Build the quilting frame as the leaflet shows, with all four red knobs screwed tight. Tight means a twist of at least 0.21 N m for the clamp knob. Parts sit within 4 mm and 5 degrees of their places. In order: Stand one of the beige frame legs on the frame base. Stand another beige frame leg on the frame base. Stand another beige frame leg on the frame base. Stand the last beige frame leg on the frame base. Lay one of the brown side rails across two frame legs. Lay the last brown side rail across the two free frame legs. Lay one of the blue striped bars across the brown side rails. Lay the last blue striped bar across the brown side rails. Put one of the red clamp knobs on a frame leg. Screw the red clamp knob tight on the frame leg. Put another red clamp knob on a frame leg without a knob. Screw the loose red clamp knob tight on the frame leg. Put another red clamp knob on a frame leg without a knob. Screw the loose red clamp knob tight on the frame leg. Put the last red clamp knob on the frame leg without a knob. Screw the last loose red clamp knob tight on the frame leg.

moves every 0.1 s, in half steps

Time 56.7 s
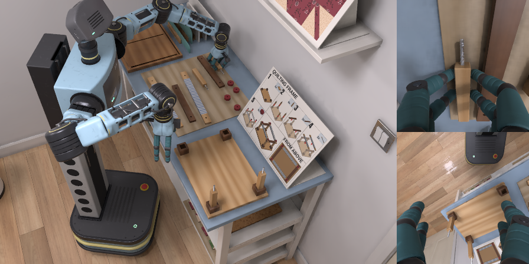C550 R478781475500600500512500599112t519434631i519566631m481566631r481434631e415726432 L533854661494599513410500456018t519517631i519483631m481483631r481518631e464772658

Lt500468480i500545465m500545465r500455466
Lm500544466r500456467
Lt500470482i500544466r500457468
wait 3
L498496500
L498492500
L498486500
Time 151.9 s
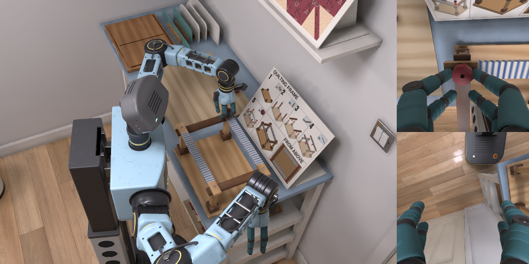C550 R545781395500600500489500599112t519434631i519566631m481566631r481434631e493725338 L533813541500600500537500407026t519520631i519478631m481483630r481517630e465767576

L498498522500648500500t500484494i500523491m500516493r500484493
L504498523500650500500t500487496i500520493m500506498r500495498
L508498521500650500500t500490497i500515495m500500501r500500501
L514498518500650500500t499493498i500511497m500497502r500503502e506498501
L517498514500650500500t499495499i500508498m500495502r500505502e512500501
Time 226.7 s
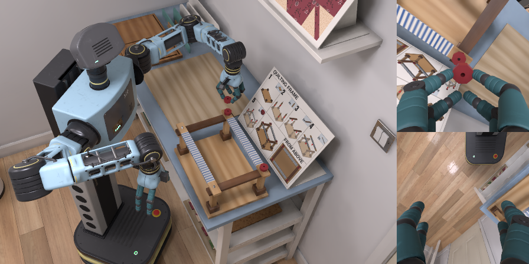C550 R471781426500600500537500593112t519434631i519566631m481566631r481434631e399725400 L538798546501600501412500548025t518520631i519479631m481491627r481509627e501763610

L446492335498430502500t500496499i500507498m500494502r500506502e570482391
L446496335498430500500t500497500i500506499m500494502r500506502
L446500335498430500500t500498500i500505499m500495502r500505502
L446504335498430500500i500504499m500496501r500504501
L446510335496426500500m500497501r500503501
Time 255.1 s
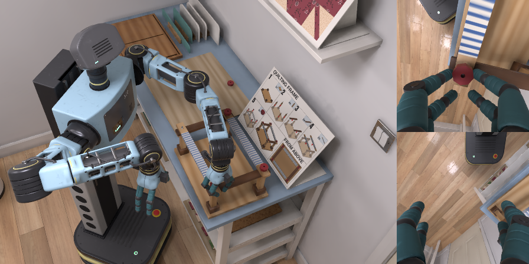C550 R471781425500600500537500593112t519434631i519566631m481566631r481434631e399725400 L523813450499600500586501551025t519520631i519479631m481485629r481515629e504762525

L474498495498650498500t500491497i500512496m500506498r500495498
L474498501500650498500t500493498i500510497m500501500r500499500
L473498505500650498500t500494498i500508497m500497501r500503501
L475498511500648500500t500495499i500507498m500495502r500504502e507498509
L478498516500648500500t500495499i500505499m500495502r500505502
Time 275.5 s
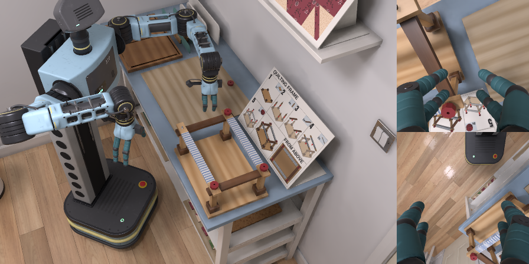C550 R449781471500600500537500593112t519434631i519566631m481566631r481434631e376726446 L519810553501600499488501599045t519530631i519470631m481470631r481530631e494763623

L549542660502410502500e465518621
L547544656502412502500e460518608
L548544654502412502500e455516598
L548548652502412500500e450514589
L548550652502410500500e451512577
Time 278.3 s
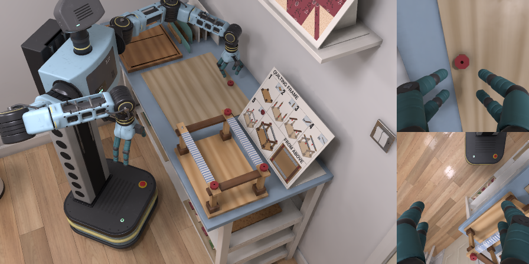C550 R449781471500600500537500593112t519434631i519566631m481566631r481434631e376726446 L545841635500600499405500469045t519530631i519470631m481470631r481530631e474772660

L498514498500498500500t500497500i500505499m500504500r500496500
L500530496502496500500t500489498i500517496m500516497r500483497
L501548494t500495499i500508498m500507499r500493499
L500556496502496500500t500487496i500519494m500519494r500481494e514510483
L500552496t500504501i500493502m500493502r500507501
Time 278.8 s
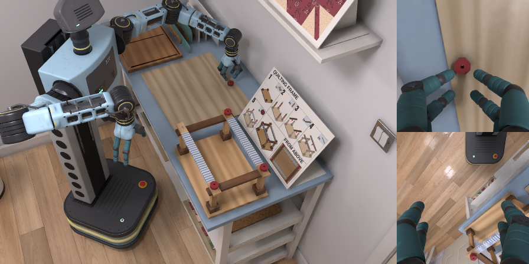C550 R449781471500600500537500593112t519434631i519566631m481566631r481434631e376726446 L546848634500600500406500467024t519522629i519482629m481481629r481519629e476774658

L498542498r500509502
L498526500
Li500493501
hold
Lt500496500i500505500m500505500r500495500
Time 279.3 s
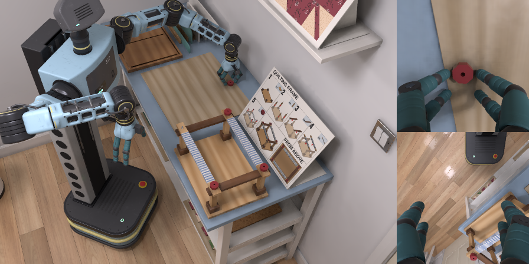C550 R449781471500600500537500593112t519434631i519566631m481566631r481434631e376726446 L546854634500600500406500466037t519527631i519473631m481474631r481527631e477775657

Li500505500r500495500
Lt500496500
Lt500496500i500504500m500504500r500496500
Lt500492498i500512497m500512496r500488497
Lt500483494i500527489m500527489r500474489
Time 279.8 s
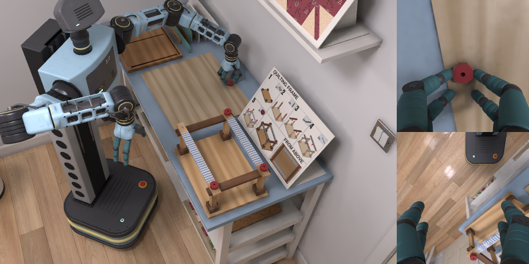C550 R449781471500600500537500593112t519434631i519566631m481566631r481434631e376726446 L546854634500600500406500467026t519521631i519479631m481481631r481520631e477775657

Lt500477490i500535482m500534482r500467482
Lt500481492i500529486m500520489r500480489
Lt500484495i500524490m500508496r500491496
Lt500489497i500518493m500503499r500497499
Lt500492498i500514495m500499501r500500501
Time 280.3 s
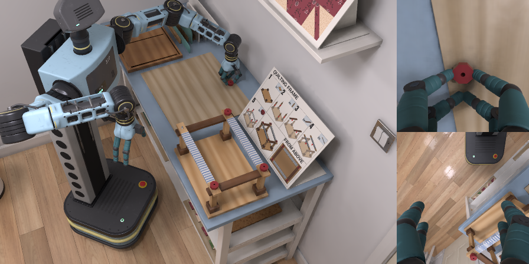C550 R449781471500600500537500593112t519434631i519566631m481566631r481434631e376726446 L546854634500600500406500467024t519520630i519480631m481495626r481507626e477775657

L498496500t500493499i500511497m500496502r500503502
Lt500495499i500508498m500495502r500505502
L498492500t500496499i500506498m500494502r500506502
L498488498t500497499i500505498m500494502r500506502
L498468500i500505499m500495502r500506502
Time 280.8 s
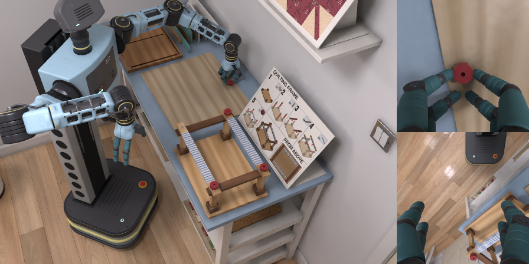C550 R449781471500600500537500593112t519434631i519566631m481566631r481434631e376726446 L546853634500600500406500467026t519521631i519479631m481488629r481512629e477775657

L498450500t500498500i500504500m500496502
L496434500t500496499i500506498m500499500r500501500
L496434498i500508498m500501500r500498500
L496452500i500507498r500499500
L498474500i500506498m500500501
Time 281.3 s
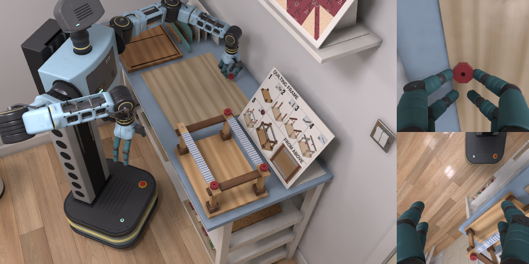C550 R449781471500600500537500593112t519434631i519566631m481566631r481434631e376726446 L546842634500600500406500466026t519521631i519479631m481486630r481514630e475772660

Lt500497499m500499500r500501500
Li500504499m500498500r500502500
Lt500498500m500498500r500503501
Lr500501500
Lt500495499i500508498m500503499r500497499 B501496500
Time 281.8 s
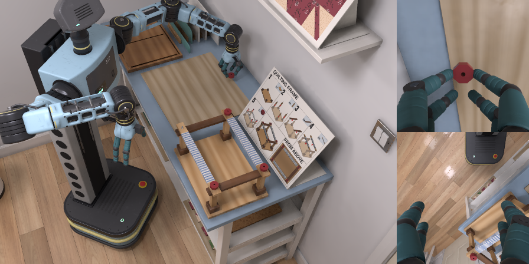C550 R449781471500600500537500593112t519434631i519566631m481566631r481434631e376726446 L546841634500600500406500467026t519522631i519479631m481485630r481516630e475771659

Lt500494498 B505486500
Li500507498r500498499 B510471500
Lt500496499i500506498m500499500r500501500 B515458500
Lt500497500i500505499m500498501r500502501 B518449500
Lt500498500i500505499m500497501r500503501 B519445500
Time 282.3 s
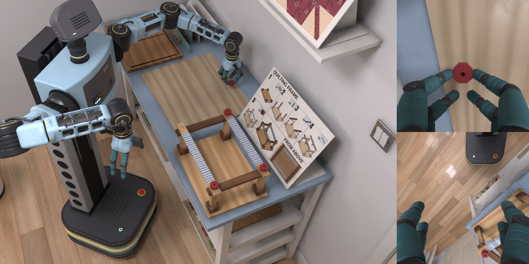C550 R448781454500600500537500593112t519434631i519566631m481566631r481434631e375726429 L545841617500600500406500467026t519521631i519479631m481486629r481515629e474771643

Lr500502501 B518447501
Li500504499 B516455501
Lm500498500r500501500 B512467500
Lt500498499r500502500 B506482500
Li500503499
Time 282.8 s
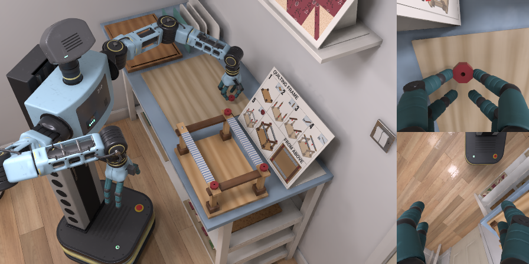C550 R447781432500600501537499593112t519434631i519566631m481566631r481434631e375726408 L544841595500600501406500466026t519521631i519479631m481484630r481517630e473771621

Lm500499501r500501501
Lt500496499i500507498m500503499r500497499
Lt500493498i500512497m500508498r500492498
L499496494500500500500t500492498i500513496m500509497r500491497
L499496494i500512497m500506498r500494498
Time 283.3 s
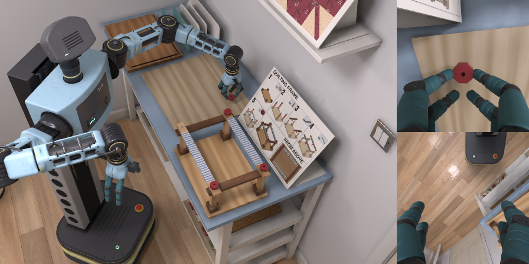C550 R447781433500600500537500593112t519434631i519566631m481566631r481434631e375726408 L544841596500600500406500466025t519521631i519480631m481489629r481512629e473771622

Lt500494499i500509498m500501500r500499500
Lt500496499i500507498m500497501r500503501
Lt500497499i500506498m500495502r500505502
Li500505499m500495502r500505502
Lt500497500i500504499m500495502r500504502
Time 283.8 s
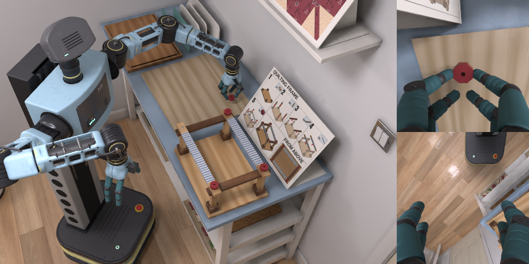C550 R447781433500600500537500593112t519434631i519566631m481566631r481434631e375726408 L544841596500600500406500466026t519521631i519479631m481487630r481514630e473771621

Lt500498500r500503501
L492494495500498500500i500504499r500503501
L476476477500494500500i500503499m500498500
L455456453500486500500r500502500
L432434426500480500500
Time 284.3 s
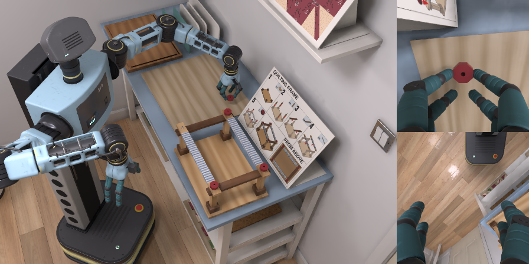C550 R447781433500600500537500593112t519434631i519566631m481566631r481434631e375726408 L541838593500600500407500463027t519521632i519479631m481483631r481517631e472770623

L413422408500474500500
L403416397500472500500
L397420392500472502500
L395424390500472502500t500498499i500503499
L394430388498472502500
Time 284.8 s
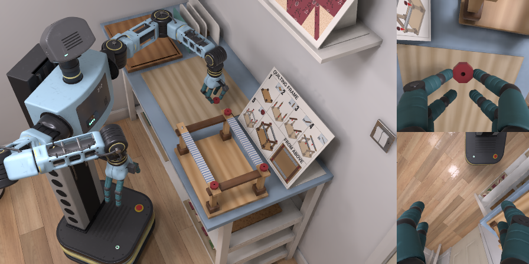C550 R447781433500600500537500593112t519434631i519566631m481566631r481434631e375726408 L522822572501600501416501446026t519521631i519479631m481483631r481518631e468767626

L392434386498472502500
L390440383498472502500i500505499m500501500r500499500e538486466
Re502494500 L388448381500470502500t500495499i500508498m500505499r500495499e549484453
L388456383500470504500t500494498i500510497m500506498r500494498e555482440
L390468387500470504500
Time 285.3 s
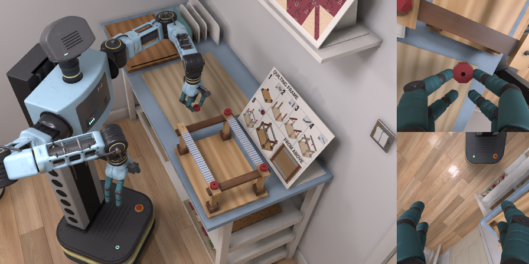C550 R447781433500600500537500593112t519434631i519566631m481566631r481434631e375725408 L500810548501600500429501430025t519521631i519479631m481486630r481515630e475765619

L399476394498470502500t500495499i500507498m500501499r500498499
L415486412498474502500t500497500i500506499m500498501r500501501
L433494432498478502500i500505499m500497501r500503501
L458498459t500497499i500504499m500497501r500504501
Lt500498499m500497501
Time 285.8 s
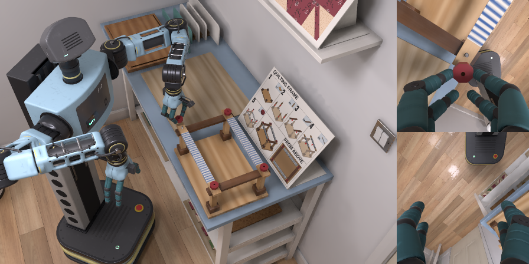C550 R447781433500600500537500593112t519434631i519566631m481566631r481434631e375725408 L483807530501600500442501418026t519521631i519479631m481486630r481515630e485763606

Li500503499
Lm500498501r500502501
Li500504499m500499500r500500501
Lt500496499i500507498m500502499r500498499
Lm500503499r500497499
hold
L500500504m500501500
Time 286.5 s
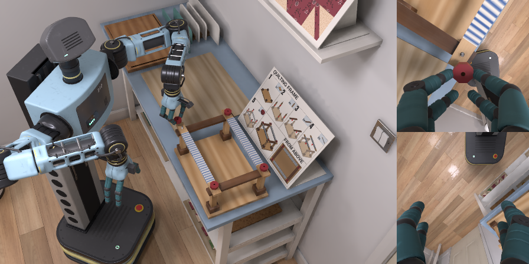C550 R447781433500600500537500593112t519434631i519566631m481566631r481434631e375725408 L483807529500600500443500418026t519521631i519479631m481486630r481515630e485763605

hold
Li500505498m500499500r500501500
Lt500497499
Li500504499m500498500
Li500505499m500499500
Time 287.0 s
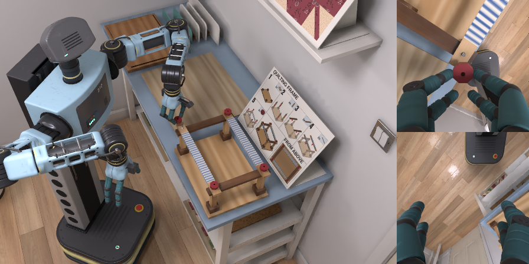C550 R447781433500600500537500593112t519434631i519566631m481566631r481434631e375725408 L483807530500600500443500418026t519521631i519479631m481485630r481516630e485763605

Lt500494499i500509498m500503499r500497499
L502502496t500493498i500512497m500506498r500494498
L511506491m500507498r500494498
L518510486i500510497m500503499r500497499
L522514484t500496499i500508498m500499501r500501501
